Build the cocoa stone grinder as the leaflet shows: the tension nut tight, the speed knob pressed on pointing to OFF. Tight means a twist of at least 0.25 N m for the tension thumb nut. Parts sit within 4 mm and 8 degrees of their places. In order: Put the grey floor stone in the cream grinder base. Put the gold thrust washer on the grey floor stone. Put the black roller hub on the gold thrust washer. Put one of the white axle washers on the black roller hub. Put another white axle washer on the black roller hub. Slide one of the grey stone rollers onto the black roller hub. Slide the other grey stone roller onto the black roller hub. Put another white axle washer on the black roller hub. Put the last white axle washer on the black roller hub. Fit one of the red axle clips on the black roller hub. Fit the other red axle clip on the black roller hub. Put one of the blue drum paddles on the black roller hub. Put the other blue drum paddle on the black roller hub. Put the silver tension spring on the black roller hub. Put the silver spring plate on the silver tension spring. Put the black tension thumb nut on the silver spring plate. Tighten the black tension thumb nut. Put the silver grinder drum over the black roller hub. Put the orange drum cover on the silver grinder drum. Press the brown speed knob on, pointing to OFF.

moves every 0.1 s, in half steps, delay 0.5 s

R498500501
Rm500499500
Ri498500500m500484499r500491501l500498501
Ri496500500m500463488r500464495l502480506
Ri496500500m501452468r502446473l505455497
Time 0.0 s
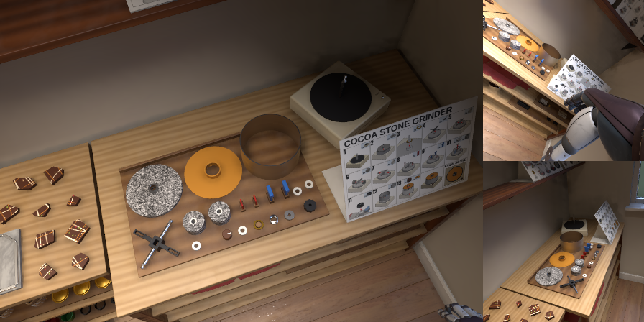C562 R589708258500600500486500599081t513490603i518589604m503590605r489590602l476588586e596608200

Ri497500500m502464463r502456456l506448473
Rm502483472l504466460
Rm501496488
Rm500499494l500500487
Rm500500496r500500498l501500498
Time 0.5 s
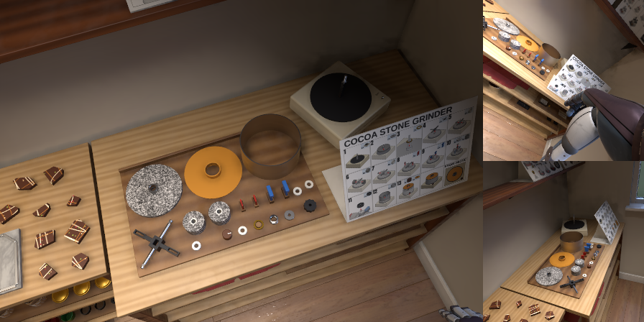C562 R589708258500600500486500599078t513490603i516589604m503572603r489577603l477583588e596608199

Rr500500498l500500498 B500499502
B502498508
Rr500500498 B504495515
R497500503r500500498 B505493523
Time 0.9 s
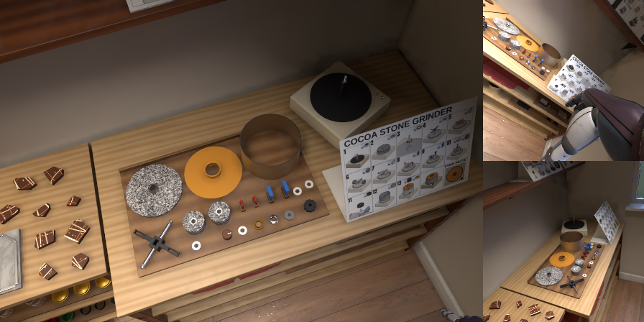C562 R589708258500600500486500599061t513489603i513589604m505537566r491533560l482532553e596608199

B507490531
B508488538
B510486545
B512484551
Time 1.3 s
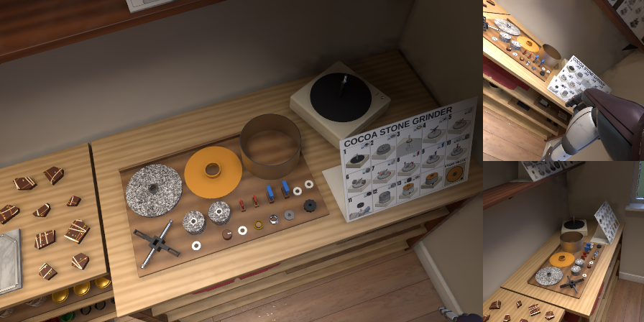C562 R589707260500600500484500599061t513489603i513589604m505537563r491533558l482533551e596608201

B513482557
B514481562
B516480568
B517479571
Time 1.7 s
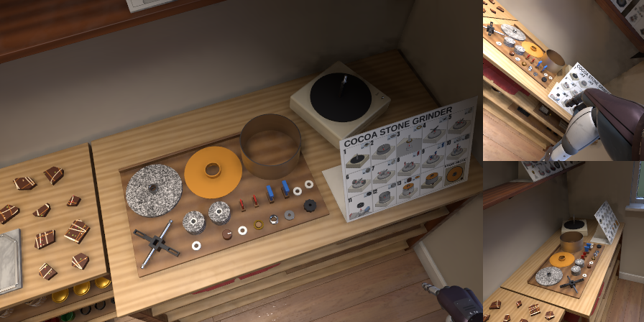C562 R583708273500600500474500597061t513489603i513589604m505537563r491533556l482533550e597608214

B517477575
B518476578
B519476581
B520476581
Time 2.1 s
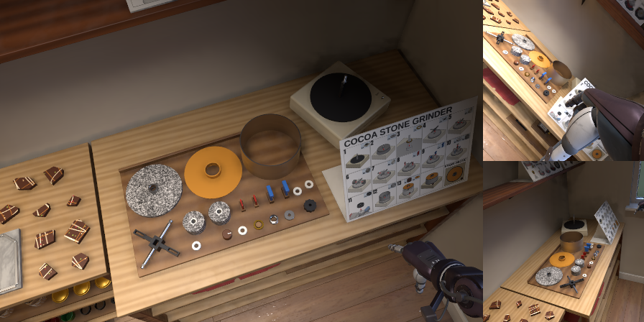C562 R573708292500600500459500591061t513489603i513589604m505537563r491533556l482533550e595608238

B520475583
B519475582
B519476580
B519476580
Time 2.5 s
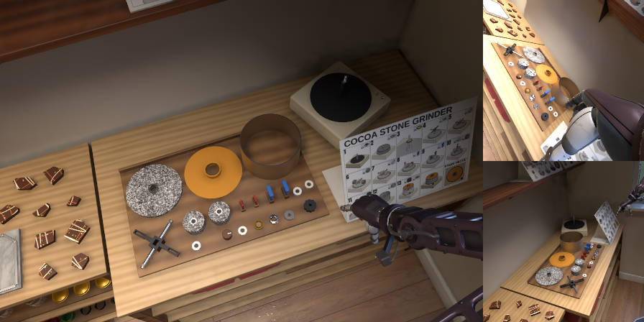C562 R549707320500600500437500578061t513489603i513589604m505537563r491533556l482533550e586608269

B518477578
B517477575
B516478570
B516480566
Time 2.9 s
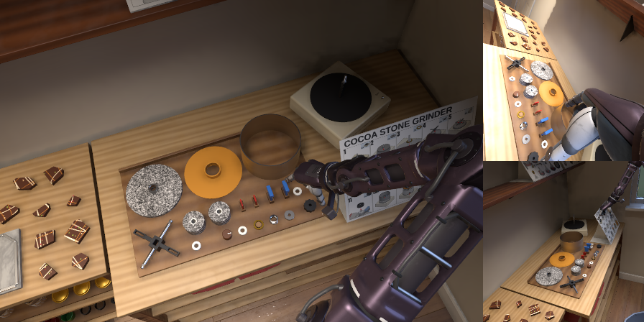C562 R519708340500600500420500560061t513489603i513589604m505537563r491533556l482533550e568608300

B514482560
B513483556
B511485550
B510486544
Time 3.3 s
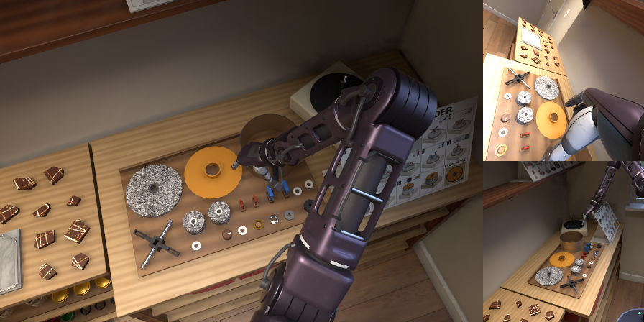C562 R488708352500600500408500539061t513489603i513589604m505537563r491533556l482533550e544607324

B508489536
B507491529
B505493522
B503496514
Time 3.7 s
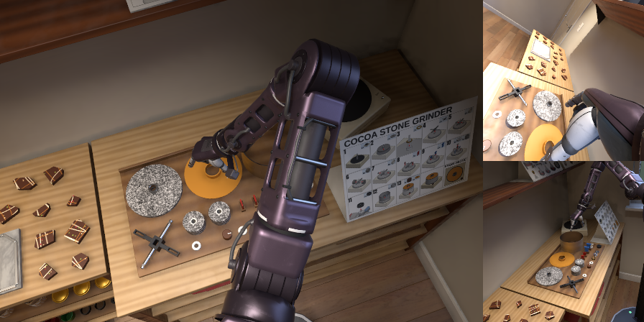C562 R465708355500600500403500524061t513489603i513589604m505537563r491533556l482533550e521607339

hold
hold
hold
hold
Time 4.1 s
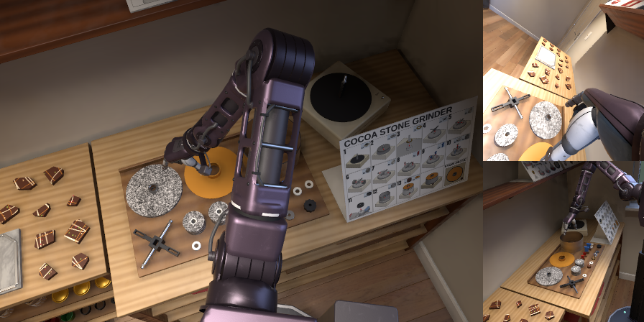C562 R448708356500600500401500512061t513489603i513589604m505537563r491533556l482533550e506607346

hold
hold
hold
hold
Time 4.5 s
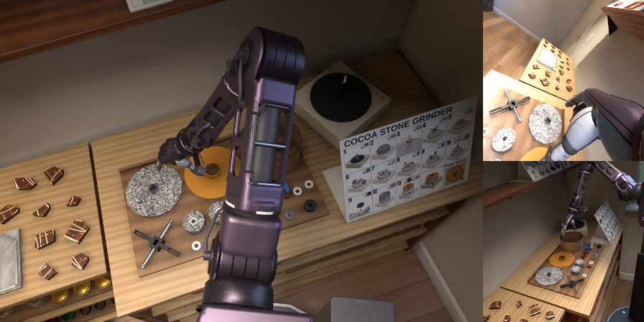C562 R445707355500600500400500510061t513489603i513589604m505537563r491533556l482533550e503607347

R498502496
R498514498e502518502
R498530498e504534500
R500546498e504548500
R498552498e500554504
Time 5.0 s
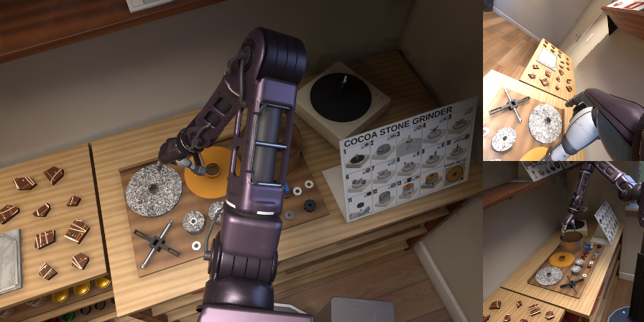C562 R445708355500600500401500510061t513489603i513589604m505537563r491533556l482533550e503608347

R498554496e498554506
R498550496e498550504
R500544498e502546500
R498532498e510540495
